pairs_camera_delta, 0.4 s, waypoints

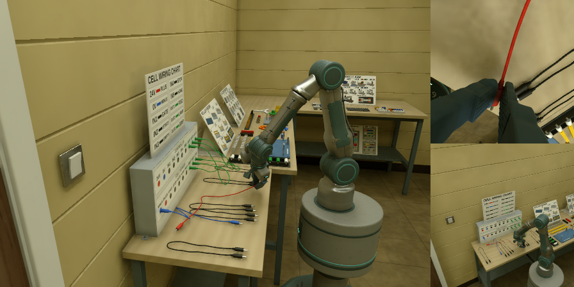R 189 185 1469, 3 68 73, -44 -65 62, 8. Base. Camera 716, 0 -94 -34

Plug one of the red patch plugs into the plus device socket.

position x=-19 y=-40 z=-30 rotation rx=-0.7 ry=+10.6 rz=+10.1 grip=-2 | base forward=+0 left=+0 turn_left=+0.0
